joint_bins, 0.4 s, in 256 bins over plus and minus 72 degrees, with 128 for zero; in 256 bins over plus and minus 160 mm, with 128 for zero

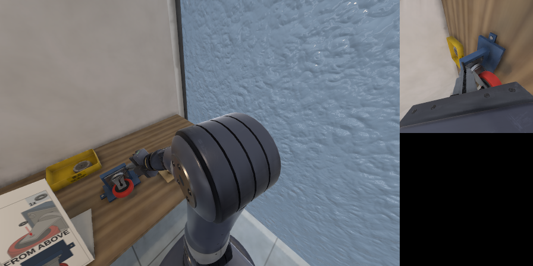R joints 15 4 124 89 40 -23, 461 38 130, 75 46 -48, -43 -21 -88, 4. Torso joints 346. Base. Camera 1 91 585, 55 -57 -61, -72 -70 0

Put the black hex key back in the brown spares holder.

130 129 124 121 133 132 1 128 128 128 128
